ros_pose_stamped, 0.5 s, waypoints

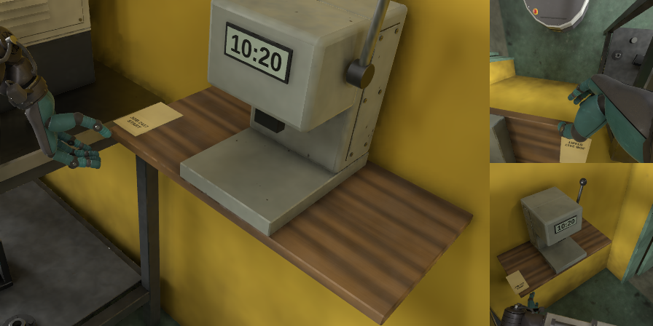R 597 306 1, 75 -56 -35, -32 15 -94, 49, tips 15 16 122, 21 79 123, 4 80 123, -12 80 120, -28 82 106. Camera 183 -366 539, 63 51 -59, 67 -73 9
pose: {position: {x: 0.5971, y: 0.3063, z: 0.0009}, orientation: {x: -0.393, y: 0.721, z: -0.519, w: 0.238}}
gripper: {position: 0.0489}
thumb: {thumb_x: 0.0153, thumb_y: 0.0156, thumb_z: 0.1219}
index: {index_x: 0.0211, index_y: 0.0794, index_z: 0.1229}
middle: {middle_x: 0.0040, middle_y: 0.0797, middle_z: 0.1227}
ring: {ring_x: -0.0124, ring_y: 0.0800, ring_z: 0.1198}
little: {little_x: -0.0278, little_y: 0.0815, little_z: 0.1065}

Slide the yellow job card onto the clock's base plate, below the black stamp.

pose: {position: {x: 0.6060, y: 0.3327, z: -0.0077}, orientation: {x: -0.433, y: 0.695, z: -0.539, w: 0.199}}
gripper: {position: 0.0491}
thumb: {thumb_x: 0.0153, thumb_y: 0.0155, thumb_z: 0.1219}
index: {index_x: 0.0212, index_y: 0.0795, index_z: 0.1229}
middle: {middle_x: 0.0041, middle_y: 0.0801, middle_z: 0.1228}
ring: {ring_x: -0.0125, ring_y: 0.0798, ring_z: 0.1198}
little: {little_x: -0.0277, little_y: 0.0816, little_z: 0.1069}
